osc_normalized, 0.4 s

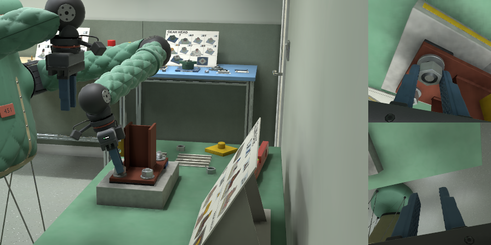R 658 -520 335, 0 0 -100, 14 -99 0, 28. L 668 -260 100, 29 12 -95, -40 92 -1, 30. Camera 1267 -1611 602, -28 93 -24, 96 29 2

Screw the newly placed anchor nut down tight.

[0.002, 0.000, 0.000, 0.000, 0.000, 0.000, 0.49, -0.006, 0.002, -0.003, 0.001, 0.001, 0.062, 0.23]
